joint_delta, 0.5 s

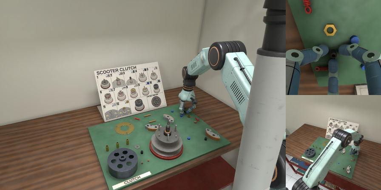R joints 16 49 72 3 52 -71, 578 -173 28, 0 0 -100, 59 81 0, 22, tips 0 -19 146, 16 10 146, -17 9 146. Torso joints 280. Base. Camera -172 471 654, 79 -38 -48, -42 -91 1

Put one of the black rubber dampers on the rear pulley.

R500500500500500500485t500510500i496497500m507497500 B500500500
